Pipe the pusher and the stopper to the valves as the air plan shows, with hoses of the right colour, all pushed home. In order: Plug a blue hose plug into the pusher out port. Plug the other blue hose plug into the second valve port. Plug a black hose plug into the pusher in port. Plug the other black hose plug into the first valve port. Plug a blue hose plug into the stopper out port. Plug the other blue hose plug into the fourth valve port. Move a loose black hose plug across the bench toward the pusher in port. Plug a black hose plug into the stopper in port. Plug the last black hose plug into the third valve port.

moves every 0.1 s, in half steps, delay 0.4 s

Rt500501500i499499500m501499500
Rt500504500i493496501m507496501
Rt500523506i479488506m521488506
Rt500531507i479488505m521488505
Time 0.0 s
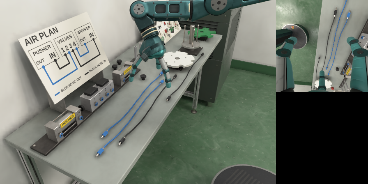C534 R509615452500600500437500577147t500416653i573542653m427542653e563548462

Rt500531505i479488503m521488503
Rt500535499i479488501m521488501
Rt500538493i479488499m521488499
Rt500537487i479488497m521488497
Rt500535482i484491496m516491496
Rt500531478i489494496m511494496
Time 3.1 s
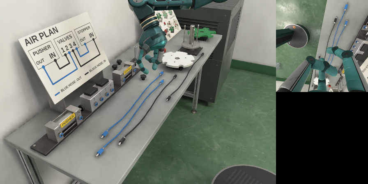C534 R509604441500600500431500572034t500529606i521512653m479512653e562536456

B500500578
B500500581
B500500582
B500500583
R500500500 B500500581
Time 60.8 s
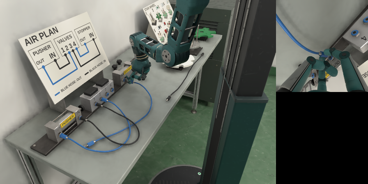C534 R486664522460590516416457533021t500529605i513507650m488507650e531597464

R497502512502520503500
R493500515502520503500
R491498511502512503500
R489498508
R487500507
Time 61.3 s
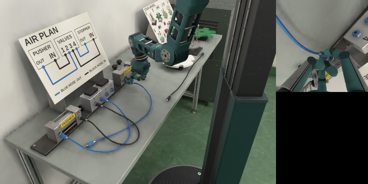C534 R486665522460590517417457535021t500529605i513507650m488507650e531597465

R487500507
R489498508
R487496512497500502500
R483496514493500505500
R481496518489500508500
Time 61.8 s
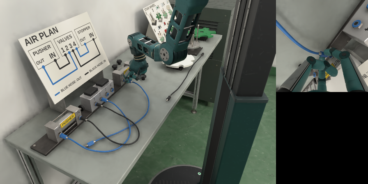C534 R484665525460589522422455542021t500529605i513507650m488507650e529597466

R484496519487500509500
R482494520491500509500
R480494520
R478494518510502497500
R476494515525502490500t500500501
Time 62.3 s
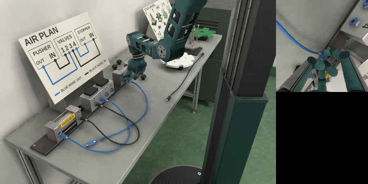C534 R482665527459590517422456545021t500529605i513507650m488507649e527595471

R478494513532500487500
R479496512529500489500
R485496510513500498500
R488494514496500508500
R494496509489500513500
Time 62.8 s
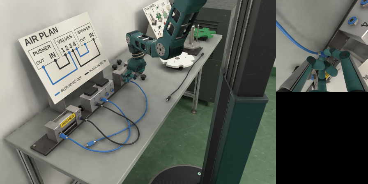C534 R481665527461590518422457545021t500529606i513508650m489507649e526595471

R499500506493500510500
R503500500496500505500
R505502497
hold
hold
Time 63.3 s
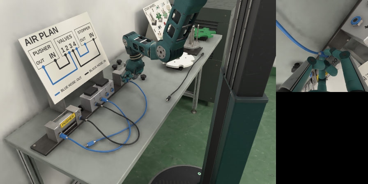C534 R480665527463590523421456542021t500529606i513508650m489506649e526595469

Ri500500498m500500497
Ri508505498m492505498
hold
Rt500500498i508505498m492505498
Ri505503503m492504503
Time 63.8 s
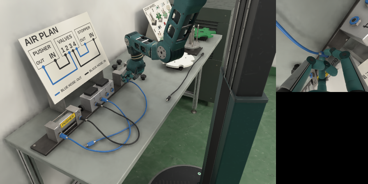C534 R481665527460589522422455543022t500529606i513508650m489507649e527596469

Ri501501504m497502505
Ri498499504m501499504
Rm502499503
Rt500500501
Rt500500502
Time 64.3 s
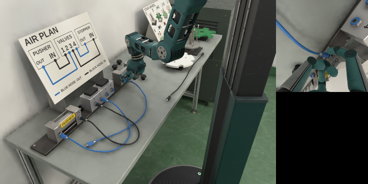C534 R481665527461589522422455543037t500529605i523513649m478513648e527596468

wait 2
R503482498502500503500
R510464493504500509500m501500500
R532452480508500514500
R552448463511498519500
R543458437508490519500
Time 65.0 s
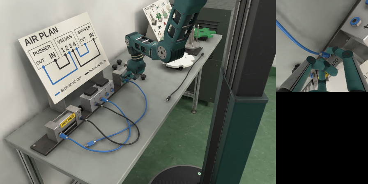C534 R481665527461589522422455543035t500529606i520512652m479512652e527596468

R516474420505482511500
R490490414502478503500
R474498415500476500500
R468500417497474500500
R468500417499474498500
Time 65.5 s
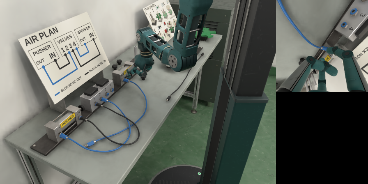C534 R489654519449582526427443537034t500529607i520512652m480512652e538600454

R469500416499474498500
R469498416500474500500
R469498416498474501500
R468500417499476498500
R468500417499476498500
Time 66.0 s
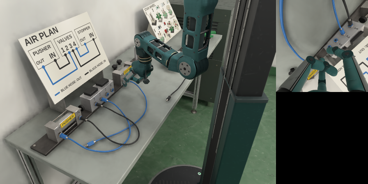C534 R482652496444582515421442520034t500529606i520512652m480512652e546600443

R468500417499474498500
R469498416499474498500
R468498417499474498500
R467498416499474498500
R467500416499474498500
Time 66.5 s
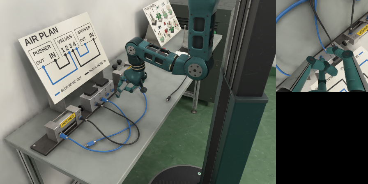C534 R474652474444583503417444502034t500529606i520512652m480512652e550600442

R468500417499474498500
R468500417499474498500
R468498417499474498500
R468498417499476498500
R471498422499476498500
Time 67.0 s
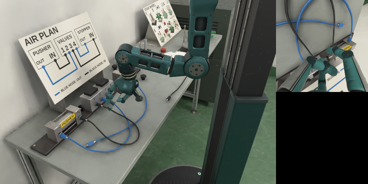C534 R466652452446584490418445483034t500529607i520512652m480512652e547600445

R474498430499478498500
R480498448499484498500
R486500466499490498500
R493500483
R499500496500498500500
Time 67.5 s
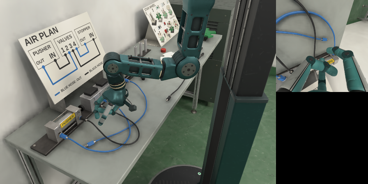C534 R457652430451585478423447465034t500529606i520512652m480512652e537600445

hold
hold
R491520504498496501500
R480542507498492501500
R471558511500490500500
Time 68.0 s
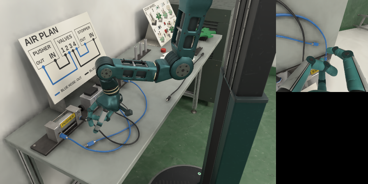C534 R454651421454585474426447459034t500529606i520512652m480512652e532599443

R468564510500488500500
R477562509500490500500
R489552505
R497542502
R500532500
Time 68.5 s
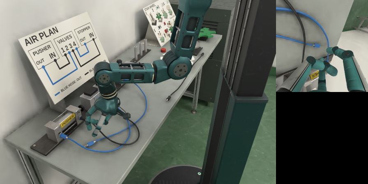C534 R451659422455585472428447455034t500529606i520512652m480512652e529599443

R500524500
R500516500
hold
R500502500
hold
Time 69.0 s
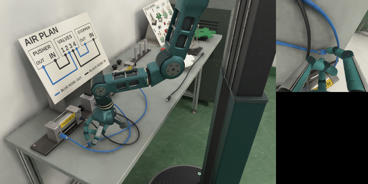C534 R447672424456585469430447452034t500529607i520512652m480512652e524598443

hold
Ri491495500m509495500
Ri483490491m518490491
Ri482490490m518490490
Ri483490489m517490489
Ri483490489m517490489
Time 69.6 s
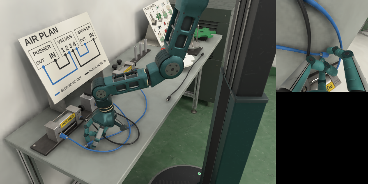C534 R448674424456585470430447452034t500529606i520512652m480512652e523598443

hold
hold
Rt500500499
Rt500500498
hold
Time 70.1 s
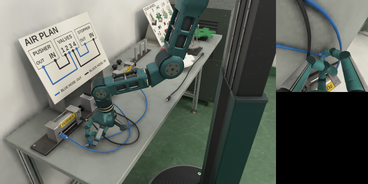C534 R447674424456585470430447452022t500529606i513507650m488507650e523598443

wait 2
R500482500500500503500
R501462504496502505500
R510434525493510510500
R523418553492520513500
R538424584494532512500
R544446606496542505500
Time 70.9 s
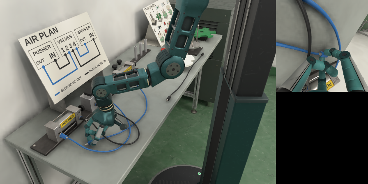C534 R447672424455584469431446452022t500529604i513507650m488507650e524598443

R549472620500548500500
R550492624502550496500
R552500625501550494500
R550500624501550494500
R551500626503552493500
